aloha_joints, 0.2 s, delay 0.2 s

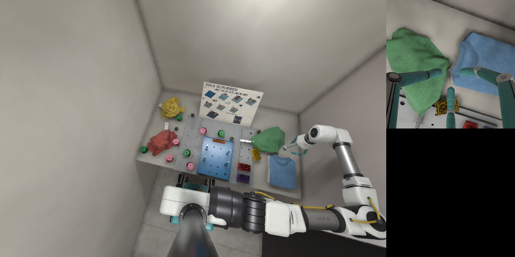R joints 10 89 -17 90 -93 80 16, 419 -566 949, 3 -4 -100, -97 25 -4, 36, tips 0 -24 199, 21 12 199, -21 13 200. Torso joints 417. Base. Camera 42 -3 1918, 40 7 -91, 16 -99 -1
[0.176, 1.557, -0.304, 1.579, -1.629, 1.398, 0.278, 0.20, 0.000, -0.024, 0.199, 0.021, 0.012, 0.199, -0.021, 0.013, 0.200, 0.417, 0.000, 0.000, 0.000]

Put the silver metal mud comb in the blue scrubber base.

[0.519, 1.389, -0.546, 1.536, -1.736, 1.517, 0.218, 0.20, 0.000, -0.024, 0.199, 0.022, 0.013, 0.199, -0.021, 0.013, 0.200, 0.417, 0.000, 0.000, 0.000]
